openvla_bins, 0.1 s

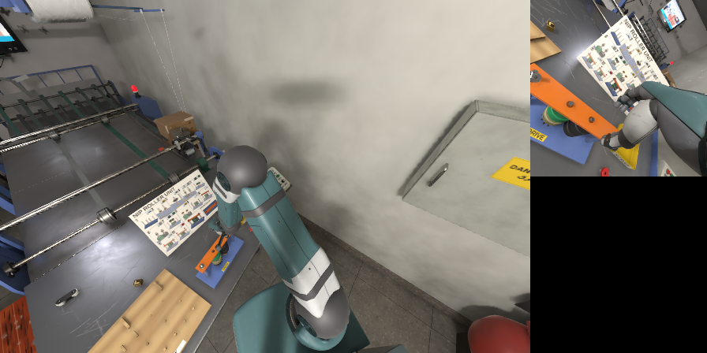R -210 267 843, 8 62 78, -83 -39 40, 58, tips 15 10 125, 24 83 126, 7 84 125. Base. Camera 993, 0 -72 -69

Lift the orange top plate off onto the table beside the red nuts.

123 137 125 130 123 123 156 128 128 128 128 128 128 128 128 128 128 128 128
